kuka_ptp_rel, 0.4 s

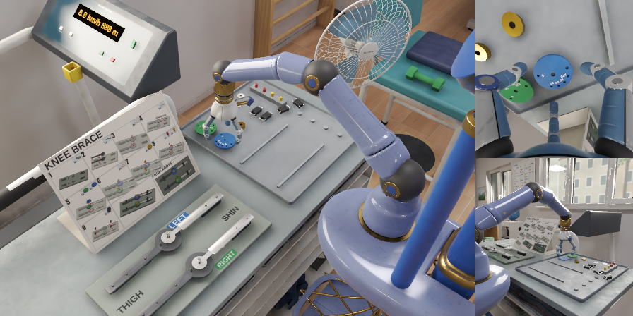R joints 5 53 13 63 -12 65 -112, 656 21 53, 0 0 -100, -50 87 0, 94, tips 0 -55 146, 48 27 147, -47 27 146. Torso joints 538. Base. Camera -123 888 1138, 44 -53 -72, -76 -65 1

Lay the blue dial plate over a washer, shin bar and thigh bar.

PTP_REL {A1 0.06, A2 0.55, A3 -0.06, A4 0.44, A5 -0.12, A6 -0.98, A7 0.04}
GRIP(93.8)
